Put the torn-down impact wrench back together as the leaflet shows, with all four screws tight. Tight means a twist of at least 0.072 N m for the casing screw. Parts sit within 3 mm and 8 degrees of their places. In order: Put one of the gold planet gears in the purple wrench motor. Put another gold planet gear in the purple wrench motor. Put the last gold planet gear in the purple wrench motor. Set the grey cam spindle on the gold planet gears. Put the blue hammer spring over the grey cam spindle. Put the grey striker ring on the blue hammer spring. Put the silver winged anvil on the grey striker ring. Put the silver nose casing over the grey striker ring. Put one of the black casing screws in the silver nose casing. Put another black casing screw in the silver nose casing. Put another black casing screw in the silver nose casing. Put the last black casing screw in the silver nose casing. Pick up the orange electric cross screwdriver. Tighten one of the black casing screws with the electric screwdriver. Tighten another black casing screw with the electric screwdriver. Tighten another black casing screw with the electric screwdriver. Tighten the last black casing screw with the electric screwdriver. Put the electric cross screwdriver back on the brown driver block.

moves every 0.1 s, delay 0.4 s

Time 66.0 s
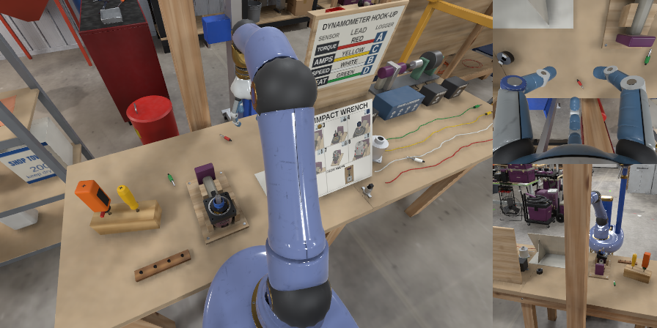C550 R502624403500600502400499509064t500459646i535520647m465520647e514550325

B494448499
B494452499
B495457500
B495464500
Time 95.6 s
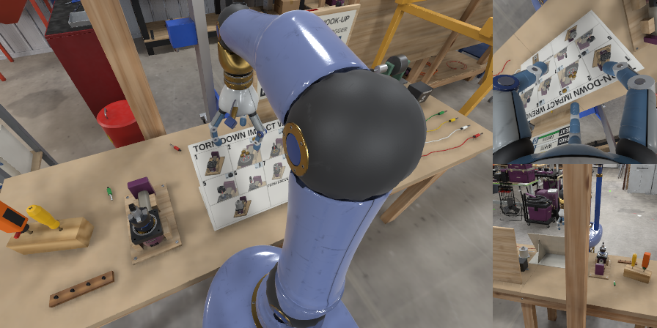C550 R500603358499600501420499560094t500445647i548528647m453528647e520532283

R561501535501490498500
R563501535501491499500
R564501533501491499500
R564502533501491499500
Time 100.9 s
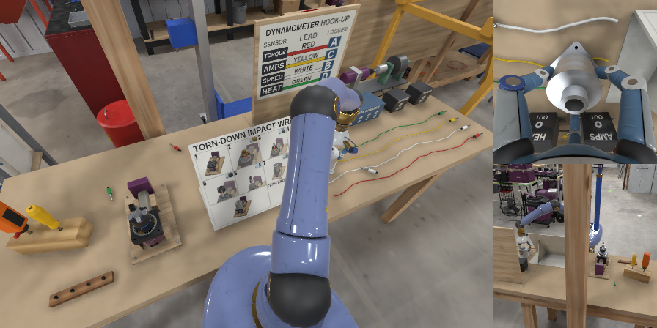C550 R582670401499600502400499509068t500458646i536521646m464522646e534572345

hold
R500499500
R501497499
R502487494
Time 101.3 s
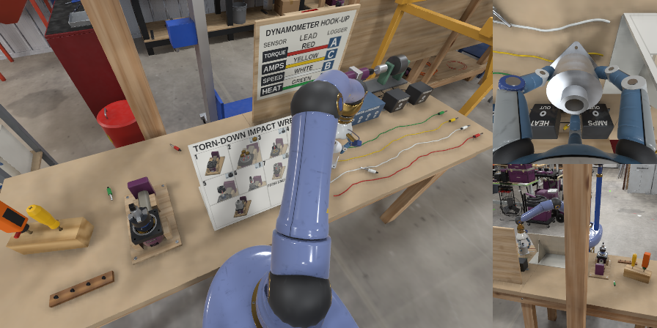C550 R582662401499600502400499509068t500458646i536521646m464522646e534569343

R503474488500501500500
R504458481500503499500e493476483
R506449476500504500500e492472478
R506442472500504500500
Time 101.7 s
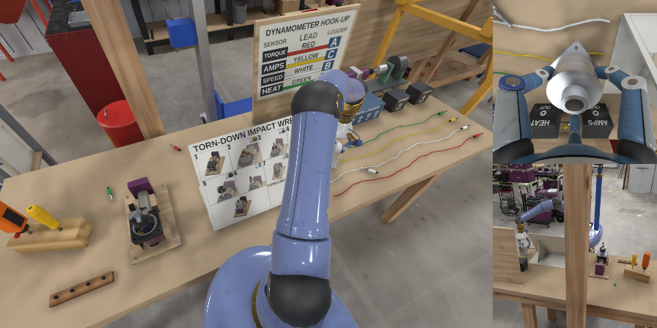C550 R583661400499600502400499509068t500458646i536521646m464522646e534569342

R506439469499504500500
R505437468499505500500
R503440469499506500500
R489450467499507500500
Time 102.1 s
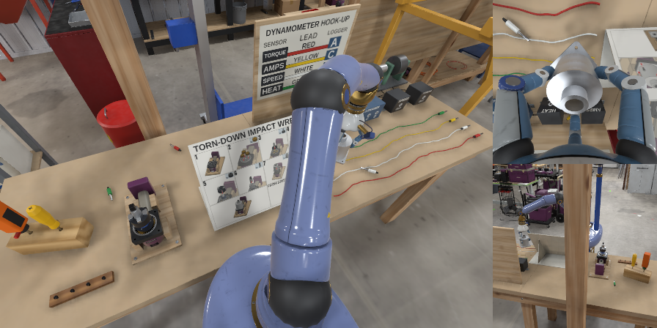C550 R585644392499600503401499513068t500458646i536521646m464522646e532559335

R472462465499507500500
R454479467499507500500
R443492469499508501500
R439499469499508501500
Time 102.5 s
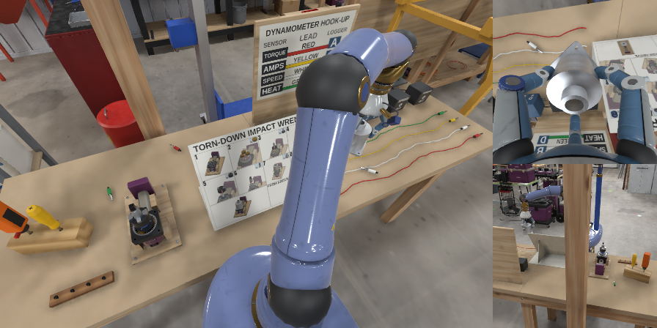C550 R586619379500600503402500521068t500458646i536521646m464521646e530547322

R439500468499507501500
R439500469499507501500
R437500471499508501500
R435499475499508500500
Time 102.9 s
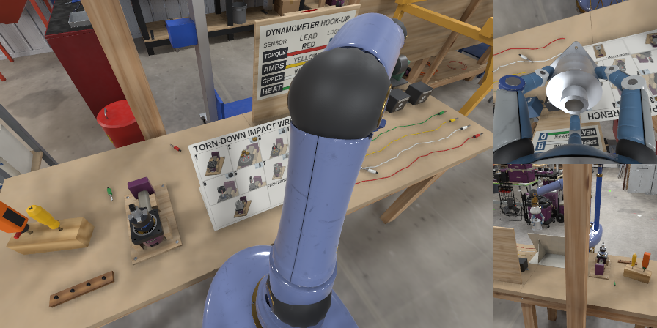C550 R566612365500600503405499532068t500458646i536521646m464522646e523536301

R434499480499508500500
R434499483499507501500
R436500484499507501500
R435499483500508501500
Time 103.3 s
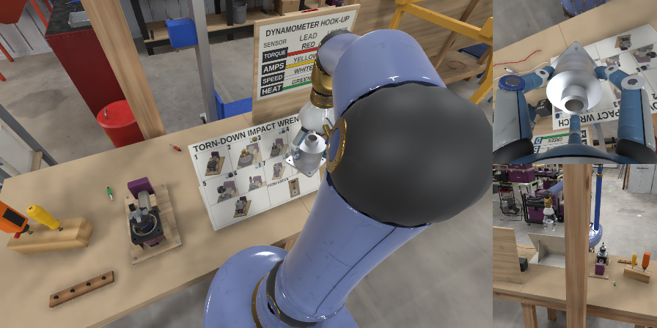C550 R540612352501600503409500542068t500458646i536521646m464522646e527531277

R433499483500508501500
R432499483500507501500i466482485m535480484
R432500483499507501500
R433499482499507502500
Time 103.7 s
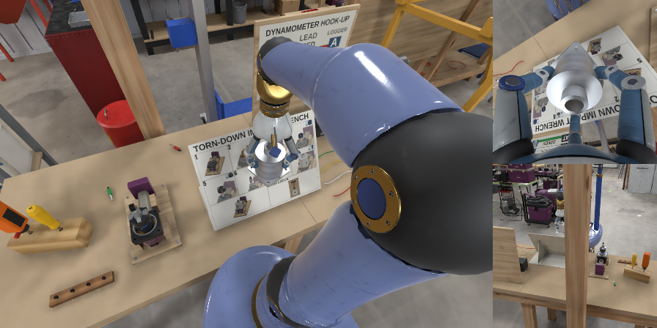C550 R513612345502600502415500552068t500458646i536520646m464522646e530531270

R434499481500506502500
R433500481500506501500
R431500481500506501500
R431500482500505501500
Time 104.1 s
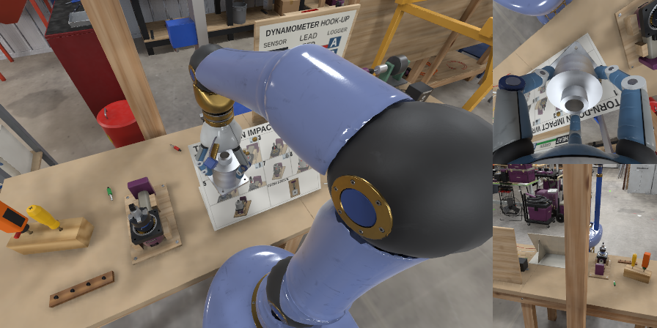C550 R485612337502600502421501561068t500458646i536520646m464522646e526531272

R434500482500504501500
R440500483500504501500
R448501486500503502500e468509510
R460501489500502502500
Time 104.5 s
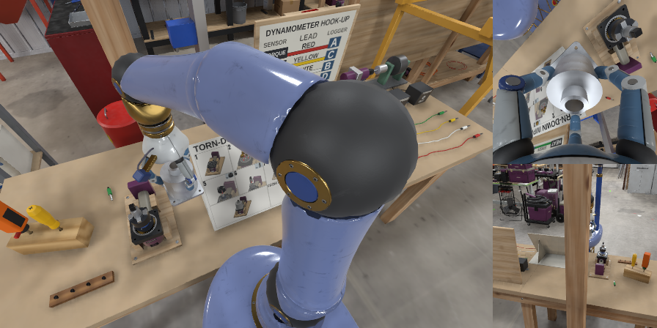C550 R457612329502600502427500568068t500458646i536520646m464522646e517532279

R470502491500502501500
R483507495
R493511498
R500507500
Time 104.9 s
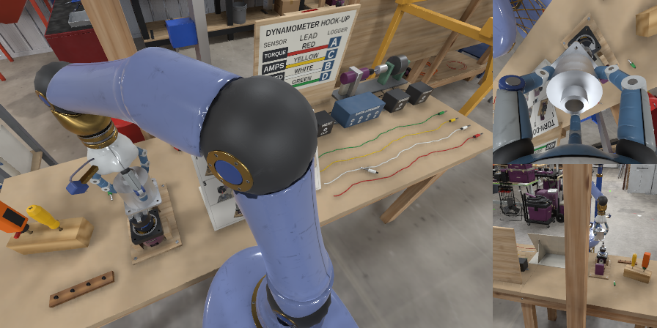C550 R434612323502600502430500572068t500458646i536520646m464522646e503534285

R501502500
Ri466483486m534479484
hold
hold
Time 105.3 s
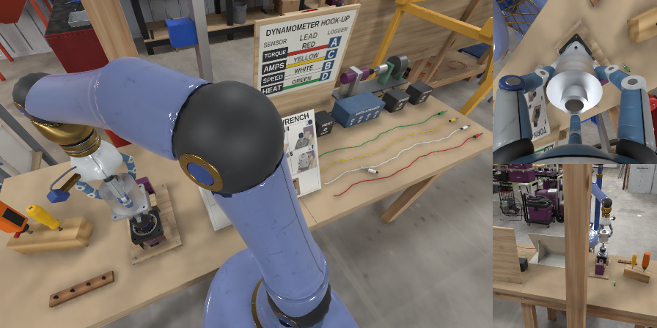C550 R428615321502600502431500573068t500458646i536520646m464522646e497537287

R500500500
R499505500500502500500
R499518500
R499532500
R499539500
R499537500
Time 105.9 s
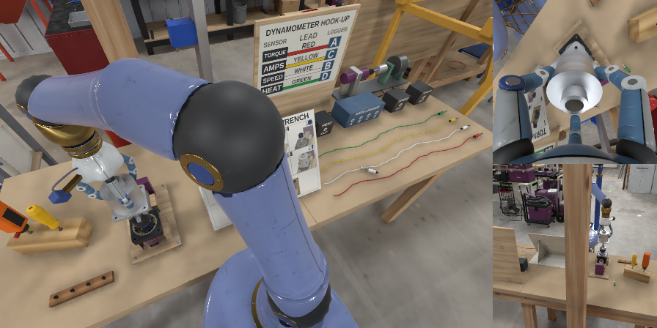C550 R427616321502600502431499573068t500458646i536521646m464522646e497537287

R500525500
R502513500
R502505500
hold
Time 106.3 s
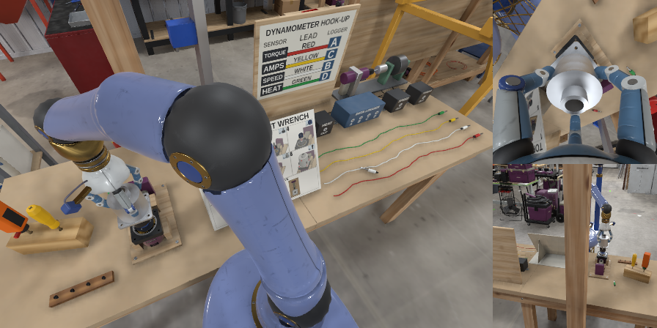C550 R427628321502600502433500574068t500458646i536521646m464522646e494538289

hold
hold
hold
R500500500
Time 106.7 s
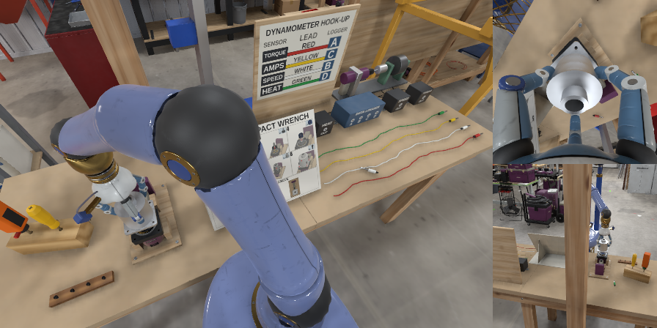C550 R427635321502600502432500574068t500458646i536521646m464522646e492539290

R500502500i465484486m534478484
R501504500
R501504500
R501505499
R500505499
R500505500
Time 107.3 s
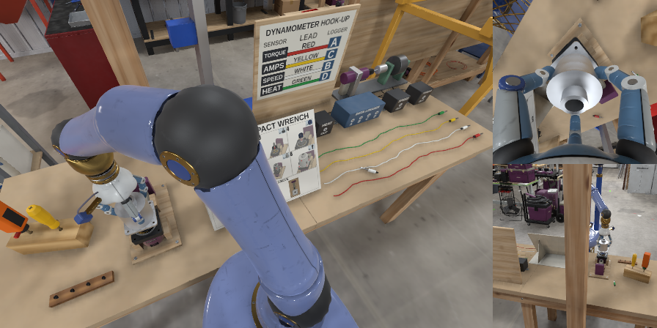C550 R427636321502600502432499574068t500458646i535521646m464522646e491539290

R501505500
R501505500
R500504500
R500504500i467483486m535480484
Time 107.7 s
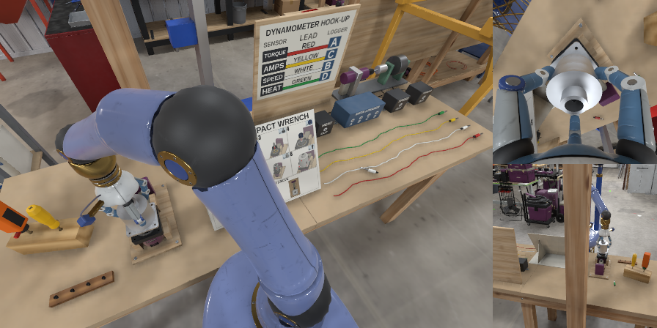C550 R427639321502600502433500574068t500458646i535521646m463521646e491540290

R500505500
R500505500
R500505500
R500504500
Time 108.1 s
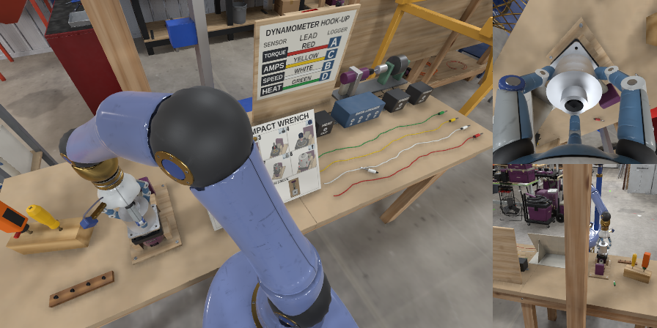C550 R427641321502600502432500574068t500458646i535521646m463521646e490540291

R500504500
R500505500
R500505500
R500505500
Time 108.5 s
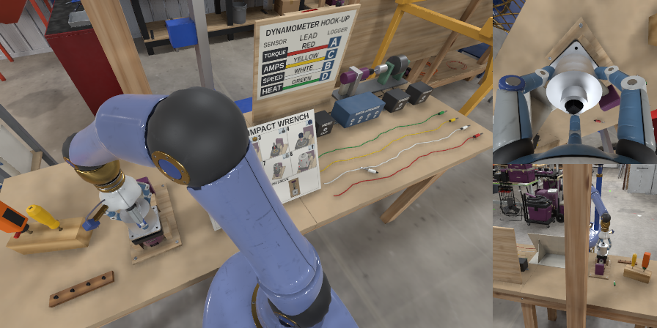C550 R427644321502600502432500574068t500458646i535521646m463522646e489541292

R500499500
Rt500527491i468480485m534480484
hold
hold
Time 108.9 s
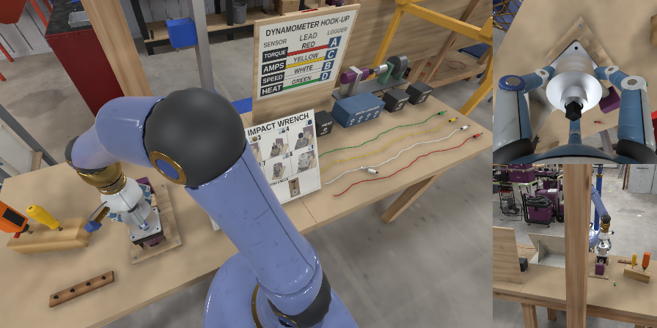C550 R427645321501600502432499574067t500458646i535521646m463522646e488541292

hold
Rt500528491i468482485m533478485
hold
R501499499
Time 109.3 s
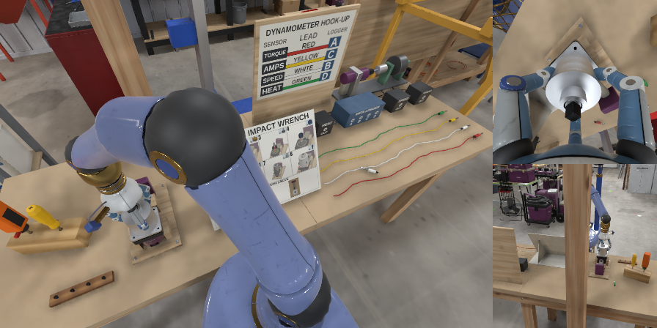C550 R427645321502600502432500574063t500460646i532519646m466522646e488541292

R501500499
R501500499500501500500
R501500500
R501500500m535476484
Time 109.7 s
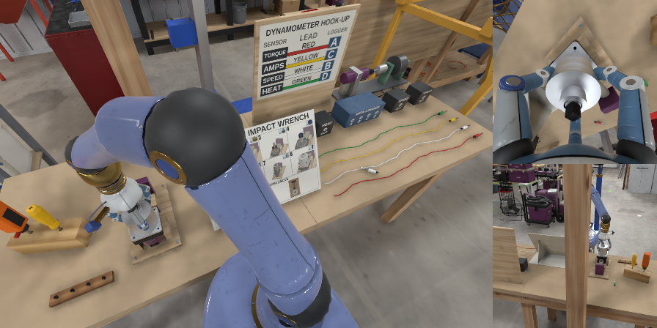C550 R427645321502600502432499574065t500458646i533520646m465522646e488541292

R500501501
R500501500
R501501500
hold
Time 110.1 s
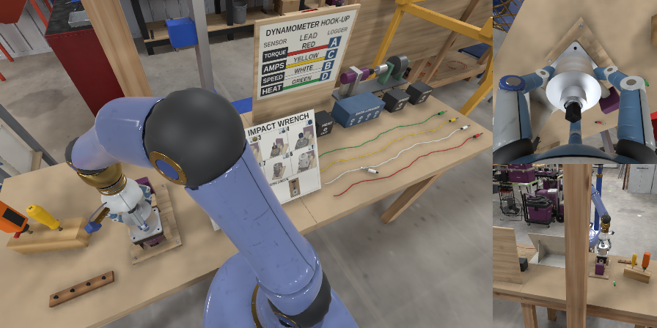C550 R427646321502600502433500574067t500458646i534520646m464523647e488541292

Rm535475483
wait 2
R501502500
hold
Ri466482484m534474483
R501503500t500523494i474486491m527481490
Rt500508499i491495498m510493498
Rt500499500i501500500m500500501
Rt500498500i501500500m499500500
Rt500498500i501500500m499500500
Rt500498500i501500500m499500500
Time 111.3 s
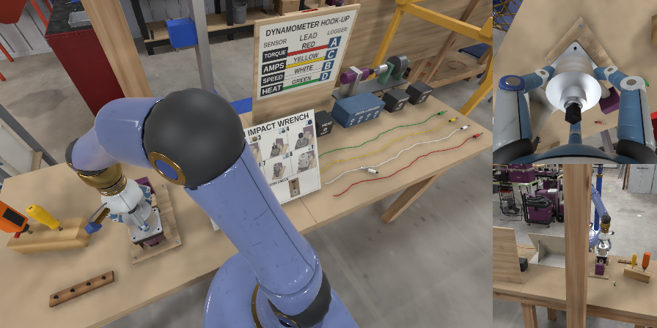C550 R427646321502600503433499574068t500458646i534521646m463523647e488541292

Rt500495500i505503500m496502500
Rt500492500i510505500m492503500
Rt500494500
Ri505502500m496501499
R500499500
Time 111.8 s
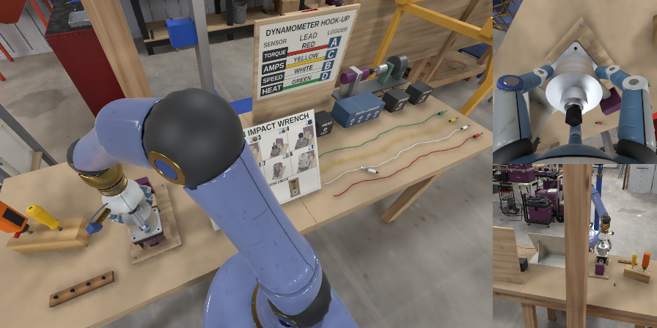C550 R427647321502600502433499574073t500455646i537522646m461524647e488541292

R500496500
R500490500
R500479501
R501471501
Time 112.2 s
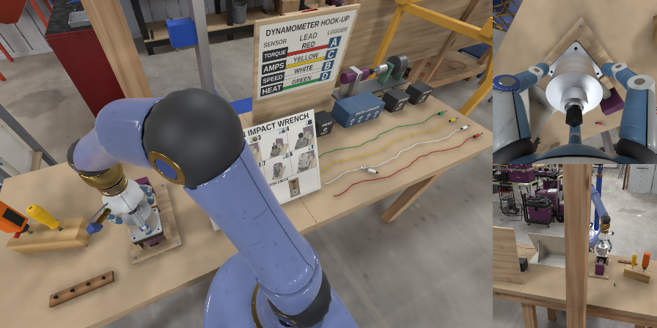C550 R427647321502600502433500574089t500448646i546526646m454527647e488541292

R501479500
R500492500
hold
hold
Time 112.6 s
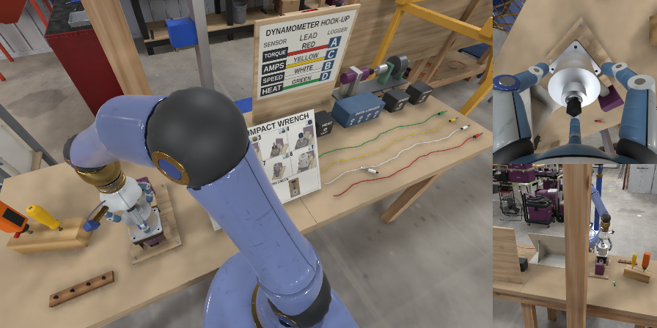C550 R427642321502600502433499574089t500448646i546526646m455527646e490540291

R499485499500498500500t500503500i497498500m503498500
R495472498500496500500t500509500i492496500m508495500
R479472494500493500500t500512500i489494500m511494500
R461482489500490500500t500512500i490494500m510494500
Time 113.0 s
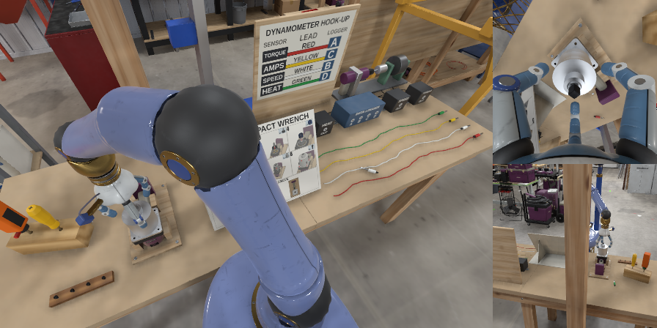C550 R427637321502600502433499574089t500448646i546526646m454527646e492539290

R451501481499487500500t500512500i490494500m510494500
R454520474499486500500t500512500i490494500m510494500
R468538469500485501500t500512500i490494500m510494500
R481551465500485501500t500512500i490494500m510494500
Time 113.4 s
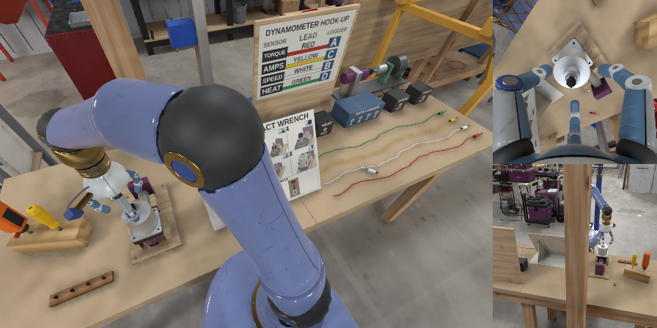C550 R423628320501600502429499570075t500455646i539523646m461523646e491539290

R488555463500486501500t500512500i490494500m510494500
R490554465500487501500t500505500i491495500m509495500
R491550469500490501500t500504500i496497500m504498500
R493545473500492501500t500501500i498499500
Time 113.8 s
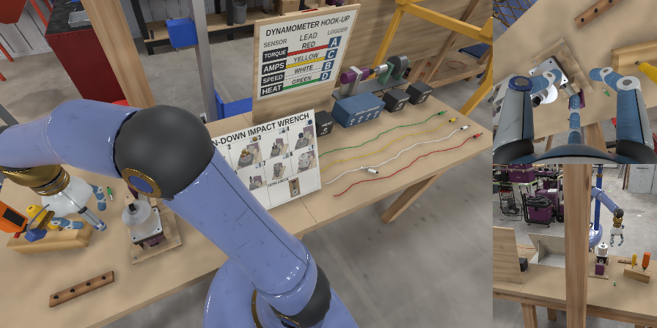C550 R407635311502600502417500555047t500470647i528516647m472516646e479546291

R496536480500495501500t500508497i492496496m507496496
R499527487499497501500t500501500i498499500m502499500
R500515494t500505498i493496497m507496497
Rt500510495i487492493m513492493
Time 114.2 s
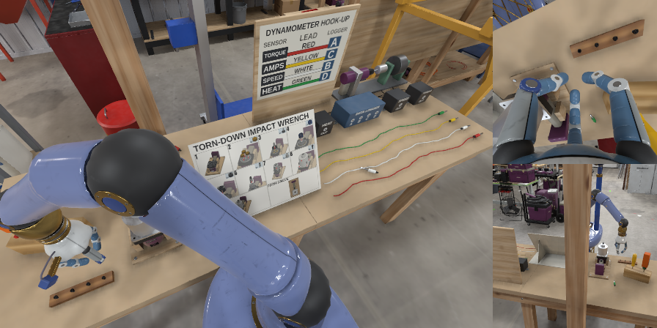C550 R403657297501600502408500539025t500480647i518510647m482510646e469553289

Rt500500501i500499500m500500501
Rt500494502i506503503m495503503
R500500500t500493504i508505505m492505505
R500503500m497502502
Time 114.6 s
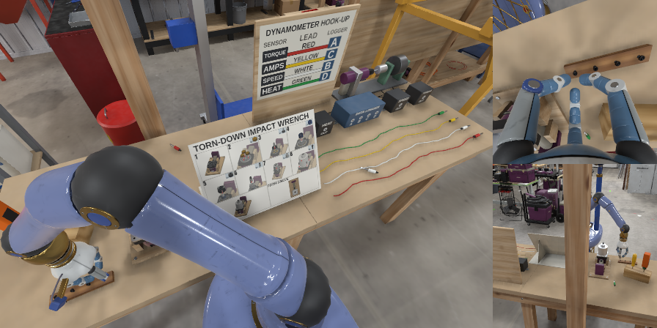C550 R401669291500600502406500534017t500484646i514508645m486508645e464557288

R500506499
R500507499
R500507500
R500510500
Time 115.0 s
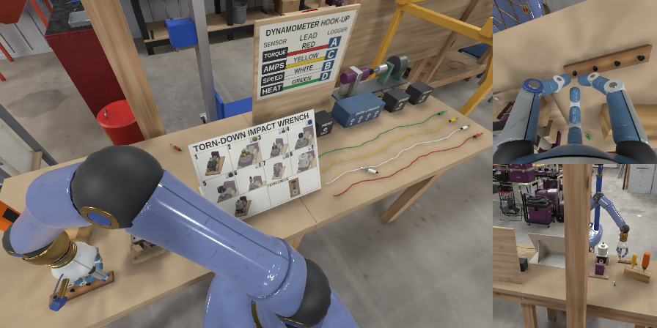C550 R401669291500600502406499534016t500483646i514508646m486508646e464557288

R500513500
R500511500
R500507501
hold
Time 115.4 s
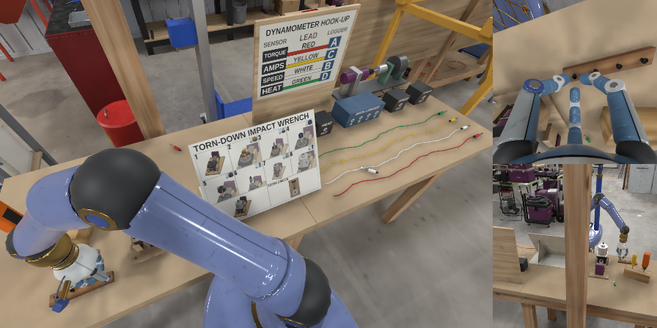C550 R401672291500600502406499534018t500483647i515509647m486508646e463559288

hold
hold
hold
R501500500
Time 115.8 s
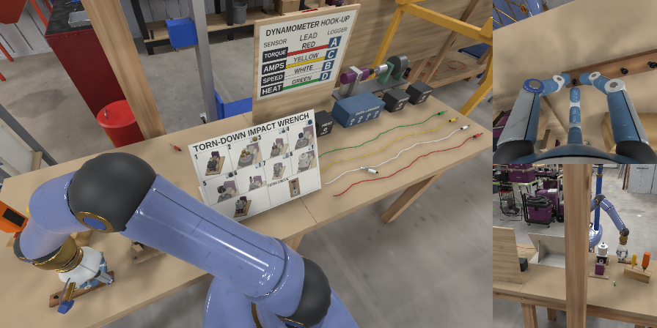C550 R401676291500600502406500534018t500483647i515509647m486508646e461561289

hold
R500501500
Rt500503500i497499500m502499500
Rt500505500i496498500m504498500
Rt500505500i495497500
Rt500505500i495497500m504498500
Rt500505500i495497500m504498500
Rt500505500i495497500m504497500
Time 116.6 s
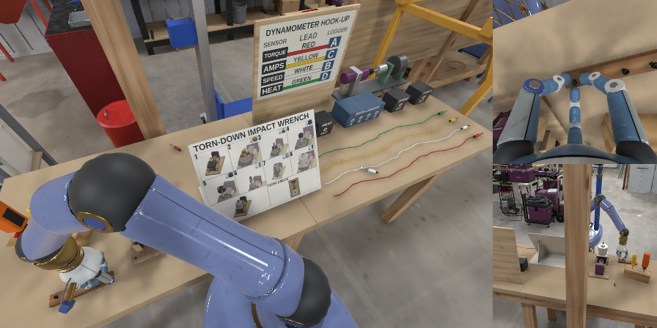C550 R401677291500600502406499534017t500484647i515508647m486508646e461561289

Rt500502499i497498498m502499499
R500501500t500505497i493496495m506496496
hold
Ri494497496
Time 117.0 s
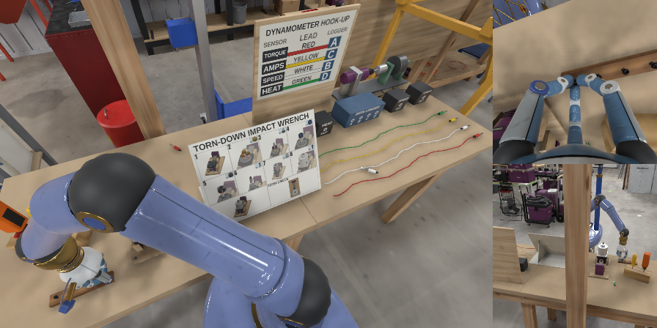C550 R401677291500600502406499534007t500489647i510506647m490506647e461561289

hold
hold
R500501500
hold
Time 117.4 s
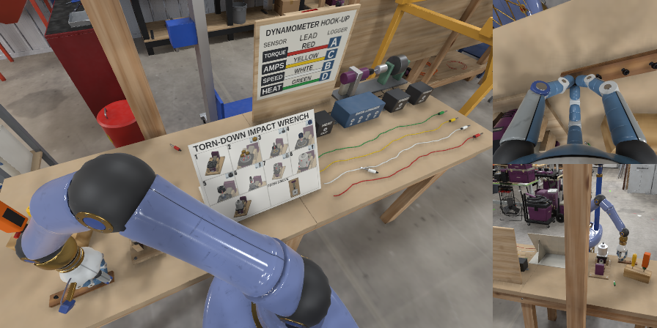C550 R401677291500600502406499534005t500490647i509505646m490506647e461561289

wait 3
Ri495497498m506497497
hold
hold
R500499500
R501498500
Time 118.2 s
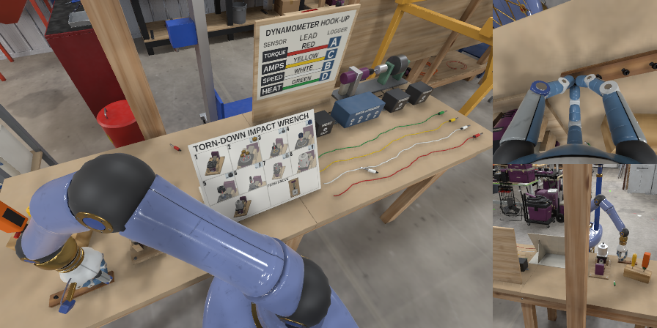C550 R401677291500600502406499534004t500491647i509505646m490506646e461561289

R501497501501500500500
R500495501
hold
hold
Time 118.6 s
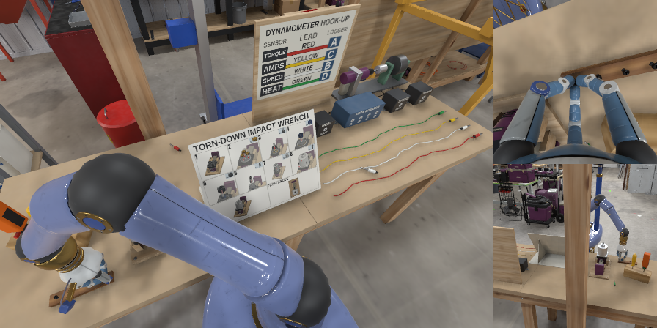C550 R401677291500600502406499534005t500491647i509505647m490506646e461561289

hold
R500496500
R501491500
R506484500500500501500
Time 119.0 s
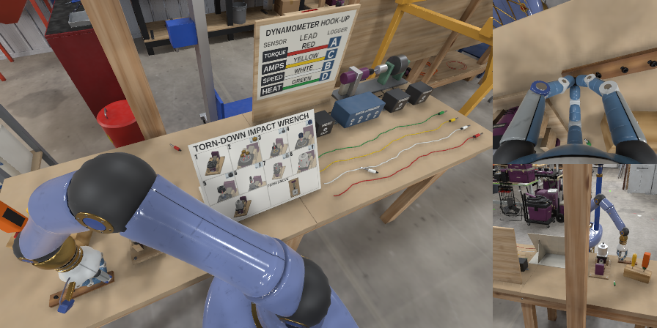C550 R401676291500600503406499534005t500491647i509505647m490506646e461560288

R514478501500500502500
R526472502501500503500t500504498i494498497
R537470502502500504500
R545467501502500506500
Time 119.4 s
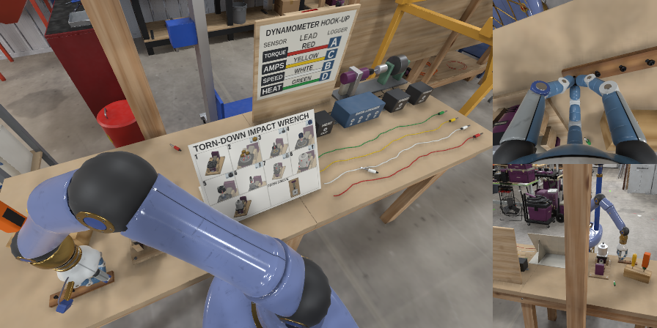C550 R401674291500600503406499534005t500491647i509505647m490506646e462559288

R549466502503500507500
R553470507503500507500
R555477513503500507500
R553487522503500507500
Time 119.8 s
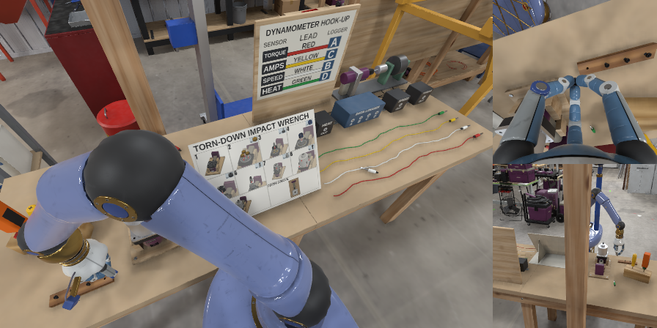C550 R411663291495600504406494534005t500491647i509505647m490506646e474548287

R548494531503500507500
R531494537503500506500
R514491539502501504500m507498497
R501492534502500502500
